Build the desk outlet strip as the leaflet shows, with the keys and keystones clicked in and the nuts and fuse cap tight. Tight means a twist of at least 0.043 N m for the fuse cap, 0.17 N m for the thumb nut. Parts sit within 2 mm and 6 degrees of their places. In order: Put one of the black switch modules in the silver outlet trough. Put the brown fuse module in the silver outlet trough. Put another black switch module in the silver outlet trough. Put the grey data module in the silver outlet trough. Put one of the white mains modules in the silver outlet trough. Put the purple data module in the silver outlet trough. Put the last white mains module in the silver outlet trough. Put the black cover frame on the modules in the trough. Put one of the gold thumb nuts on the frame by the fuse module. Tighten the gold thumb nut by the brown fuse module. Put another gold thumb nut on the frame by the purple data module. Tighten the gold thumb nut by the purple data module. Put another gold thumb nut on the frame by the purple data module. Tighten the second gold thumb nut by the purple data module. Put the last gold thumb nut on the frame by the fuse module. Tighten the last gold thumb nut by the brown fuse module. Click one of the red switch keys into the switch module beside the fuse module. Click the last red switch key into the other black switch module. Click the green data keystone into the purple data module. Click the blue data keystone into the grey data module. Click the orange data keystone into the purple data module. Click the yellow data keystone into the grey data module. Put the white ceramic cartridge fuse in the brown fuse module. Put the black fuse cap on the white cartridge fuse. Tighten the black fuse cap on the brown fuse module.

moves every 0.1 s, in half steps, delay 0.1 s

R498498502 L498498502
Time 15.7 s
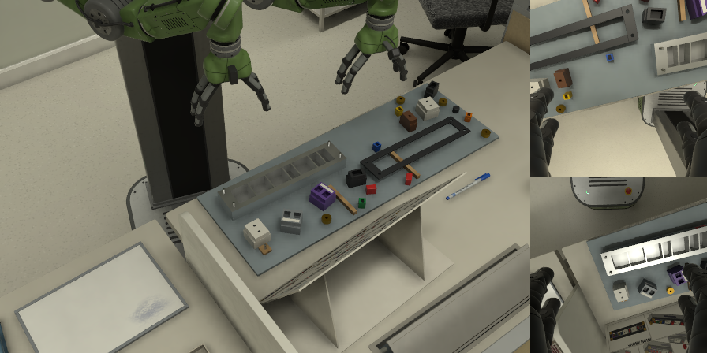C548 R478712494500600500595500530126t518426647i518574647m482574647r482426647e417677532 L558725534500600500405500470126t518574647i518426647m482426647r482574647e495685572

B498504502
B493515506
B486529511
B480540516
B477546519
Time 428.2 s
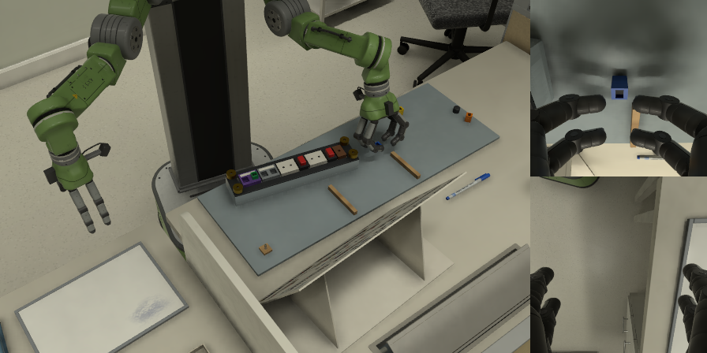C548 R394757468500600500560500420126t518426647i518574647m482574647r482426647e412700543 L569771522518594471585500552023t519520631i518481630m482481631r482520631e510723600

L500512502
L500508502
L502504502500500500500
hold
hold
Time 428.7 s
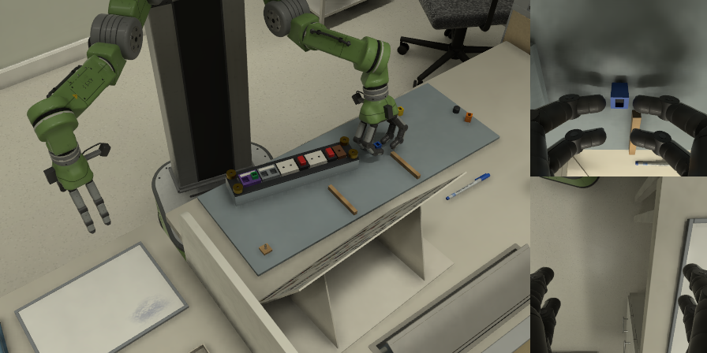C548 R394757468500600500559500420126t518426647i518574647m482574647r482426647e412700543 L569774522518594471585500553023t519520631i518481630m482481631r482520631e510724600

Lt500497500i500502500m500503500r500497500
Lt500495500i500505500m500505500r500495500
Lt500495500m500505500r500495500
Lt500496500i500505500m500505500r500495500
Lt500497500i500505500m500505500r500495500
Lt500502500i500499500m500505500r500495500
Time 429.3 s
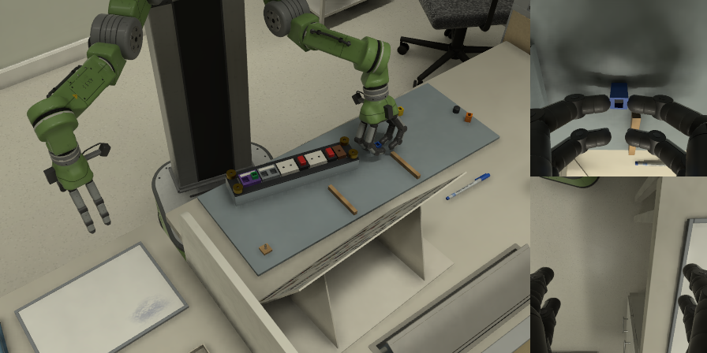C548 R394757468500600500560500420126t518426647i518574647m482574647r482426647e412700543 L569773522518594471585500553013t519514631i518485631m482487631r482513631e510724600

Li500499500m500505500r500495500
Lm500505500r500495500
Lm500505500r500495500
L500500500t500498500i500501500m500501500r500499500
Lt500495498i500506497m500504497r500496497
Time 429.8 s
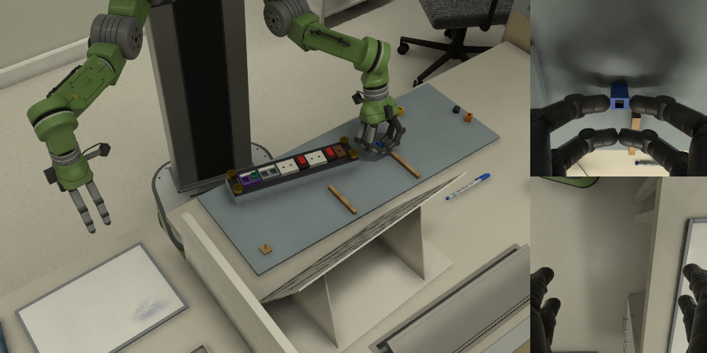C548 R394757468500600500560500420126t518426647i518574647m482574647r482426647e412700543 L569774522518594471585500553016t519517631i518484631m482493631r482507631e510724600

Lt500496500i500503500m500503500r500497500
Lt500498499i500501499m500502499r500498499
L500496502t500496498i500505497m500505497r500495497
L498480502500496500500t500494496i500510494m500509493r500491493
L494458501502488502500t500493496i500512494m500511493r500489493
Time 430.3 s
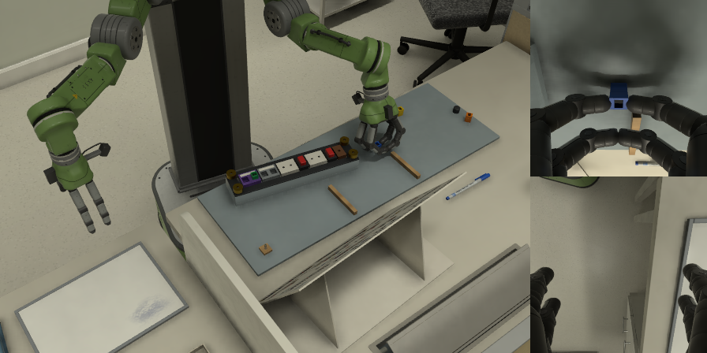C548 R394757468500600500560500420126t518426647i518574647m482574647r482426647e412700543 L569772522518594471585500553012t519514630i518486630m482494630r482506630e510724600

L473434492501474506500t500492497m500511494r500489494
L451420483502460509500
L422432472501448513500
L405454468501440515500i500512494
L397480467498434516500
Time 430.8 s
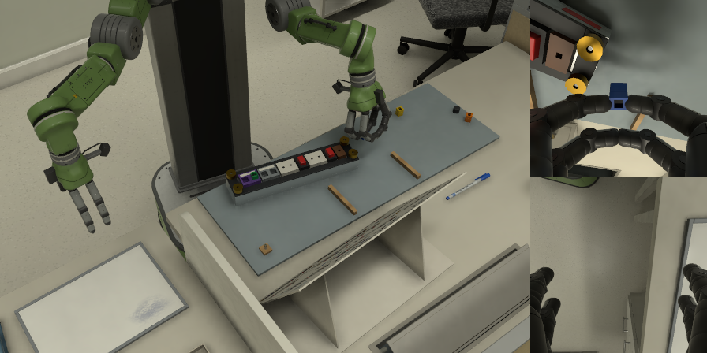C548 R394757468500600500559500420126t518426647i518574647m482574647r482426647e412700543 L555757517520596479559505580011t519513630i518486630m482494630r482506630e511718598

L397492467496432516500
L396500468495432515500
L396500468493434515500
L392502470491434514500
L389502467491436514500
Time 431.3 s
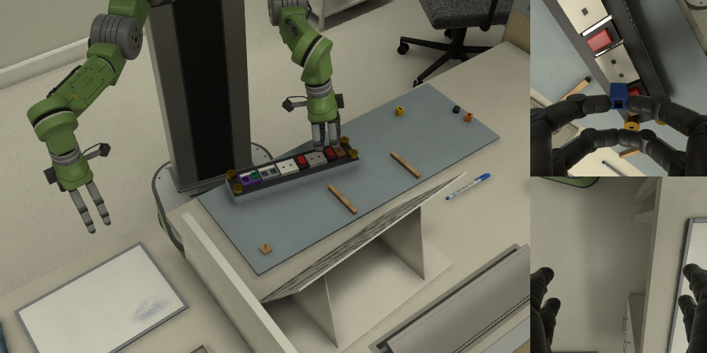C548 R394757468500600500560500420126t518426647i518574647m482574647r482426647e412700543 L532756509520597485509513599011t519513631i518486630m482494630r482506630e510713594

L385504466489440512500
L389506467490448508500
L415520475492462506500
L448532484495478505500
L479526495497490503500
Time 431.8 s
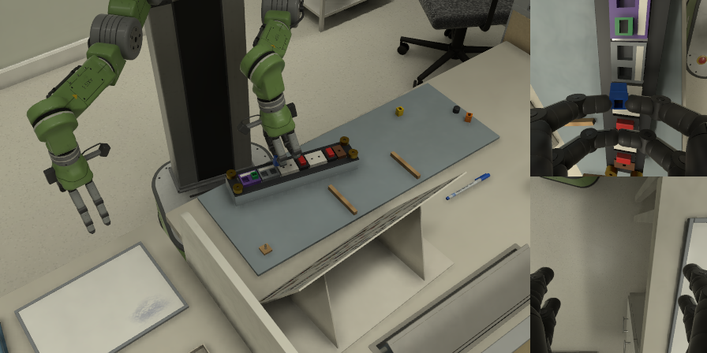C548 R394758468500600500560500420126t518426647i518574647m482574647r482426647e412700543 L506759501520597487465519592011t519513631i518486630m482494630r482506630e507709585

L494510501
hold
hold
hold
L501500504
L503504505498500498500
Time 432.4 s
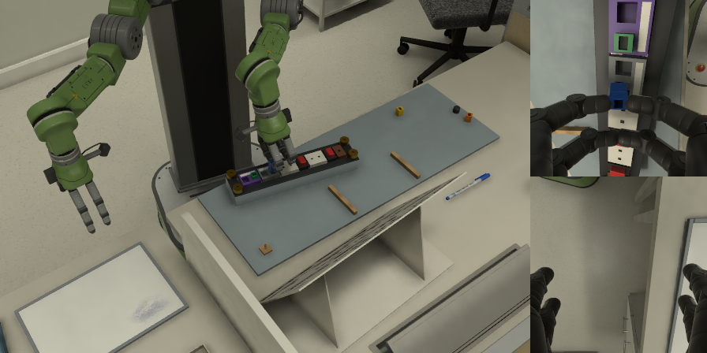C548 R394757468500600500559500420126t518426647i518574647m482574647r482426647e412700543 L505761501519597487463520591011t519513631i518486630m482494630r482506630e506710585

L503506505
L503508505
hold
L503502505
L503502507
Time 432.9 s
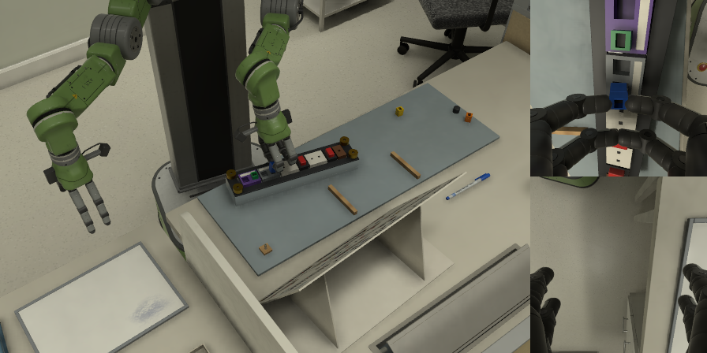C548 R394757468500600500559500420126t518426647i518574647m482574647r482426647e412700543 L505763501520597486463521591011t519513631i518486630m482494630r482506630e506710586

L503502507502500500500
L501500504509500496500
L500500500516500491500
L497500497521500490500
L497500497521500490500
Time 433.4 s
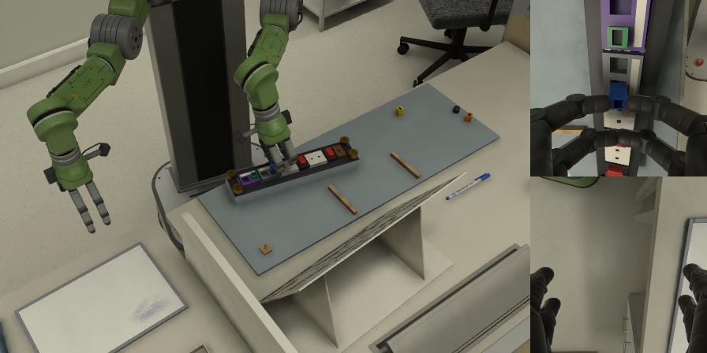C548 R394757468500600500559500420126t518426647i518574647m482574647r482426647e412700543 L505763502524597493464515592011t519513631i518486630m482494630r482506630e505708580

hold
hold
L502498502500500500500
hold
hold
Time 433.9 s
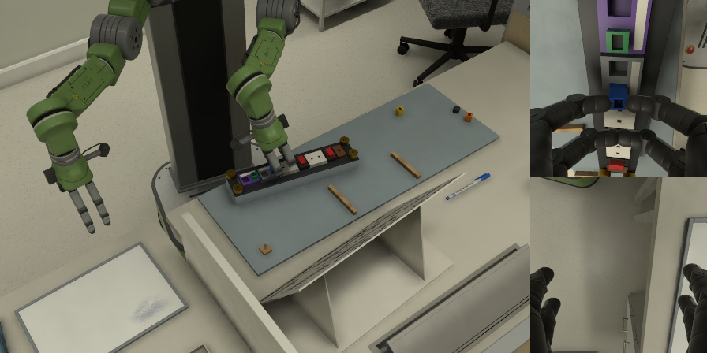C548 R394757468500600500560500420126t518426647i518574647m482574647r482426647e412700543 L505763501527596501464509593011t519513631i518486630m482494630r482506630e504707576

L500500502
L500500500507500497500
L498498498513502495500
L498498498518502494500
L498498498518502494500
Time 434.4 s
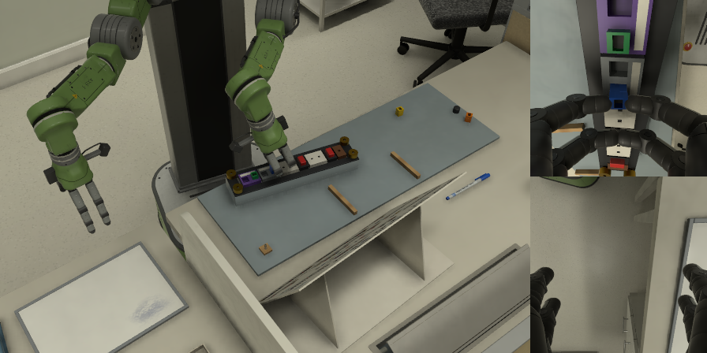C548 R394757468500600500559500420126t518426647i518574647m482574647r482426647e412700543 L505763501530595507465504594011t519513631i518486630m482494630r482506630e502705571

L500502500511500496500t499493495i500512494
L502504500
L502506502
Re500498498 L502506502e500512500
L501508504
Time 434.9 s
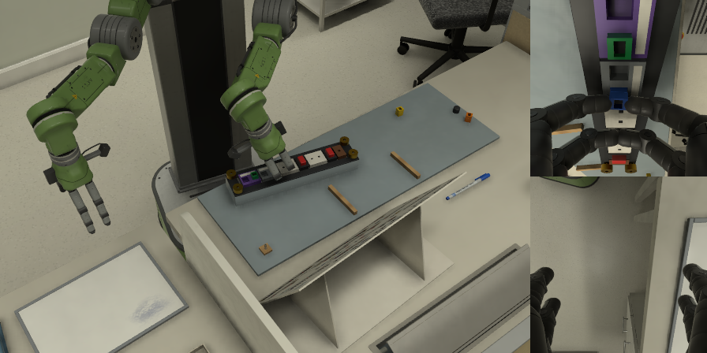C548 R394757468500600500560500420126t518426647i518574647m482574647r482426647e412700543 L505764501532594513465499594011t518513630i518486630m482494630r482506630e502704568

L502508502
hold
hold
hold
Lt500496498i500506498m500506497r500494497
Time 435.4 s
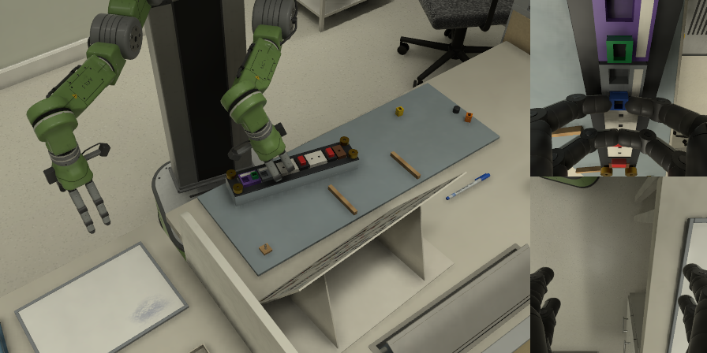C548 R394757468500600500559500420126t518426647i518574647m482574647r482426647e412699543 L505766501532594513465499594011t518513630i518486630m482494630r482506630e502705568

L501500504t500499500i500501500m500501500r500499500
L501498504t500501500i500499500m500499500r500501500
L502494502t500502500i500498500m500498500r500502500
L503472503t500503499m500498499r500502499
L515454507500498500500t500500499i500501499m500501499r500499499
L554460524500494500500t500504500i500496500m500494500r500506500
L595484544500488500500t500505500i500494500m500489500r500511500
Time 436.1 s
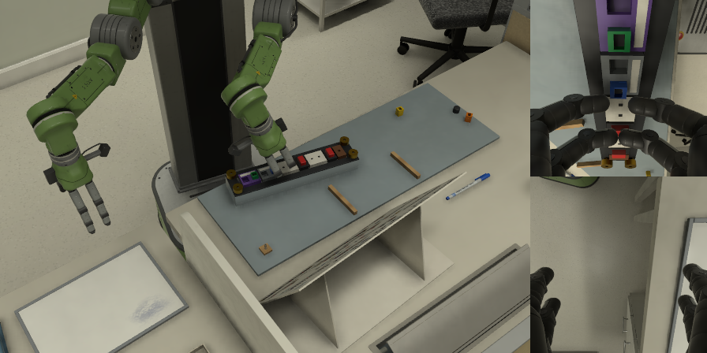C548 R394758468500600500560500420126t518426647i518574647m482574647r482426647e412699543 L507759502532594513464499593015t518515630i518484630m482492630r482508630e503703570

L619500553500482500500t501504501i500496501
L625504555500478500500i500499500m500492500
L625506555500476498500
L623506556500474498500
L623506556500472498500
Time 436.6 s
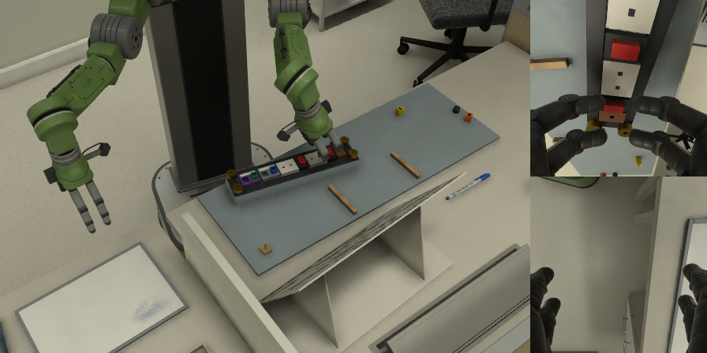C548 R394757468500600500560500420126t518426647i518574647m482574647r482426647e412699543 L534760514528594517450499587024t519520631i518480631m482481630r482518630e511705580

L623506554500470498500r500501500
L625506557500470498500
L625504555500470498500
L625506557500468498500
L625506555501468496500
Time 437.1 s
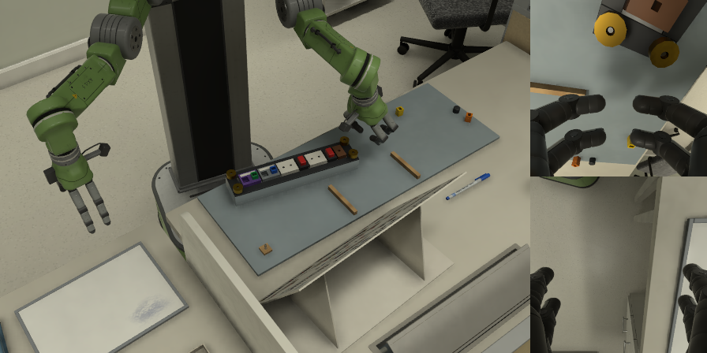C548 R394757468500600500559500420126t518426647i518574647m482574647r482426647e412699543 L568761529522594525428499569024t519520631i518480630m482480630r482520630e520706582

L623506554501470496500
L623504554498470498500
L625504555498472498500
L625504555498472498500
L625504555501474496500
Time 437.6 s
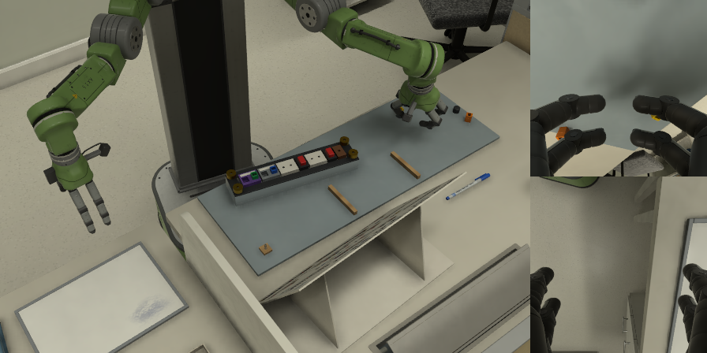C548 R394757468500600500559500420126t518426647i518574647m482574647r482426647e412699543 L599763544515594530412499547024t519520631i518480630m482480630r482520630e536705577

L625504555501476496500
L624504552498480498500
L616506549498484498500
L584516535499490496500
L549526521499494496500
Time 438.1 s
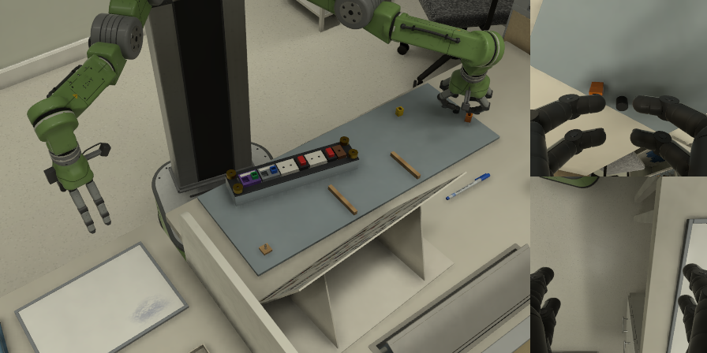C548 R394757468500600500560500420126t518426647i518574647m482574647r482426647e412699543 L629765557509594533404498530023t519520631i518480630m482480630r482520630e558698574

L518520510
Le504518499
hold
Le500512498
hold
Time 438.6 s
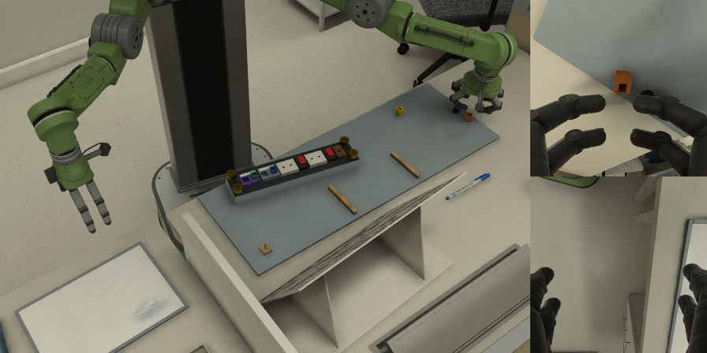C548 R394757468500600500560500420126t518426647i518574647m482574647r482426647e412699543 L633769559509594533404500528023t519520631i518480630m482480630r482520630e560700575

hold
L496506499500510500500e494496501
L495512497500516498500e487504501
L494516499500514498500e489508502
L496518501e496512501
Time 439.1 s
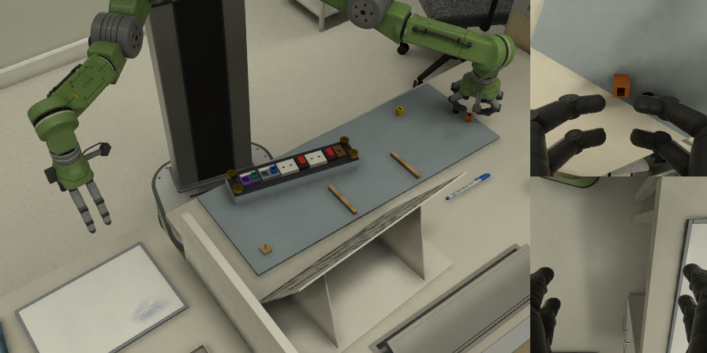C548 R394757468500600500559500420126t518426647i518574647m482574647r482426647e412699543 L633771558512594532406500535023t519520631i518480630m482480630r482520630e558701575

Re500500498 L500512502e502506498
L500510502
hold
L498502502
hold
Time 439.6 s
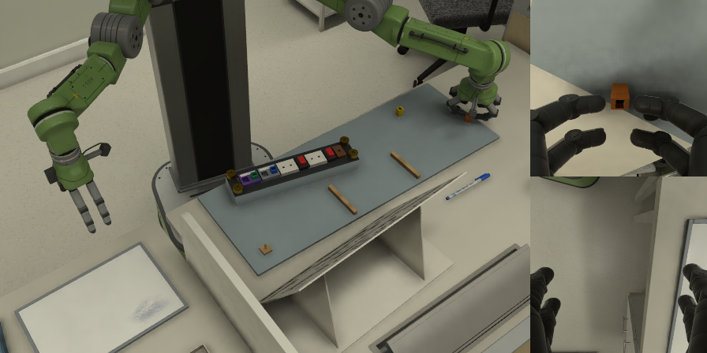C548 R394757468500600500560500420126t518426647i518574647m482574647r482426647e412699543 L633774558513594532407500536023t519520631i518480630m482480630r482520630e558702575

Lt500495500i500505500m500505500r500495500
hold
Li500505500
Lt500497500i500505500m500505500r500495500
Lt499500500i500505500m500505500r500495500
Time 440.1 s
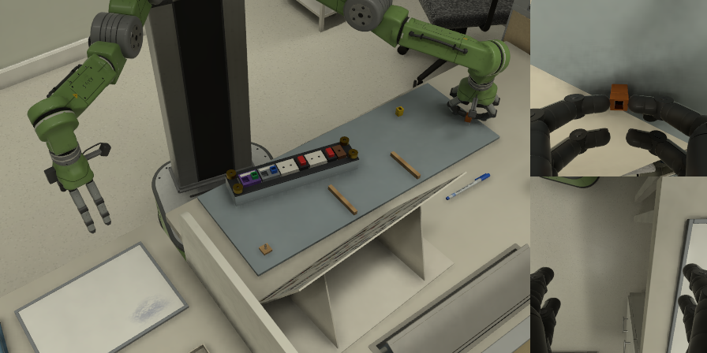C548 R394757468500600500559500420126t518426647i518574647m482574647r482426647e412699543 L633774558513594532407500536015t519515631i518485631m482485630r482515630e558702575

Lt500502500i500499500
Lm500505500r500495500
Lm500505500r500495500
Lm500505500r500495500
Lm500505500r500495500
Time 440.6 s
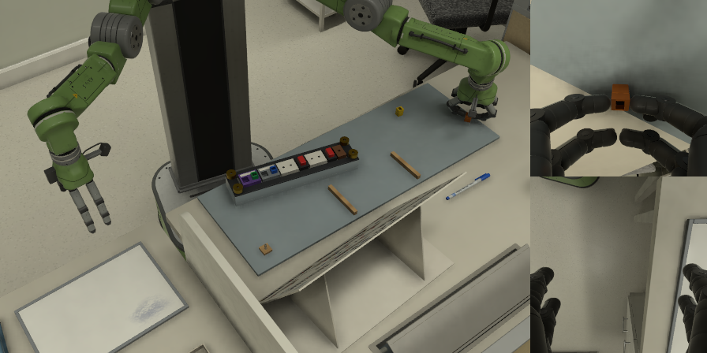C548 R394757468500600500559500420126t518426647i518574647m482574647r482426647e412699543 L633774558513594532407500536017t519517631i518484631m482493630r482508630e558702575

Lt500495498i500505498m500503498r500497498
Lt500496500i500502500m500502500r500498500
Lt500494500i500505500m500503500r500497500
L498488502t500498499i500503498m500504498r500496498
L496470499t500495497i500508496m500508495r500492495
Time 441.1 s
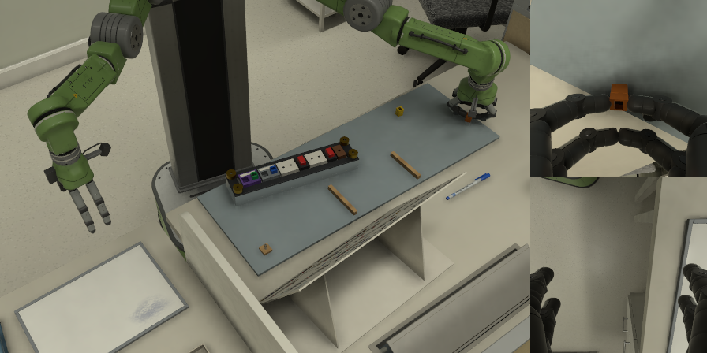C548 R394757468500600500559500420126t518426647i518574647m482574647r482426647e412699543 L633774558513594532407500536012t519514631i518485631m482493632r482507632e558702575

L485448495500504502500t500493495i500512492m500512491r500488491
L462426485499508504500i500511494
L436424475497510503500t500492496i500512494m500512493r500488493
L412438464497512505500
L395464458499514506500e436506504
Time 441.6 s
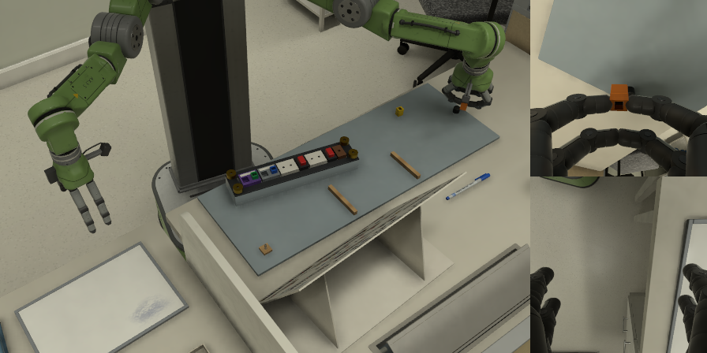C548 R394757468500600500559500420126t518426647i518574647m482574647r482426647e412699543 L622758553514595529410500543011t519513630i518486630m482494630r482506630e548700577

L389482455500516508500e436510504
L387496454500516508500
L388500452500516508500
L387502454498518510500
L388502452498520510500
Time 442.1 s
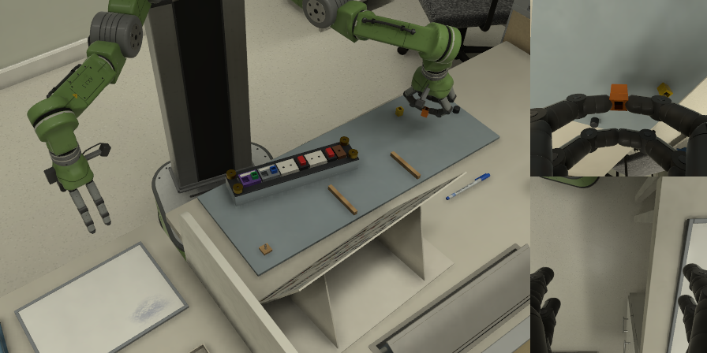C548 R394757468500600500559500420126t518426647i518574647m482574647r482426647e412698543 L593755540513596526417496556011t519513630i518486630m482494631r482506631e531702579

L387502454500520510500
L388502452500520510500
L388502452500520510500
L388502452500520510500e469494499
L388502452500520510500e473496494
